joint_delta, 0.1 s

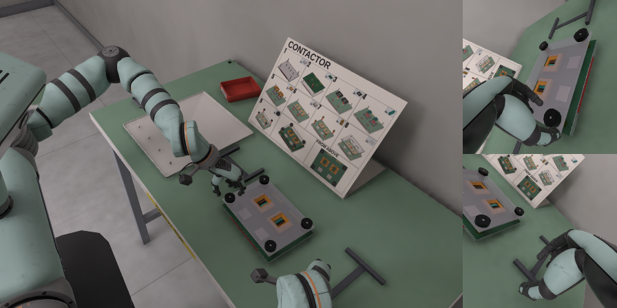R joints 41 84 -25 118 95 -68 52, 500 -288 963, -1 15 -99, 96 27 3, 27, tips 13 12 104, 12 66 105, 5 37 62. L joints 100 49 -86 113 77 -68 87, 502 15 933, 0 0 -100, -87 49 0, 27, tips 12 -12 104, 13 -66 105, 5 -37 63. Torso joints 208. Base. Camera 211 -488 1647, 36 61 -70, 86 -51 0

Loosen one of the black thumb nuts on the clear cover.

R624450395506484470532501t500500500i501500500m501500500 L505503502503505497501501t500500500i500499500m500500499 T497 B500500500
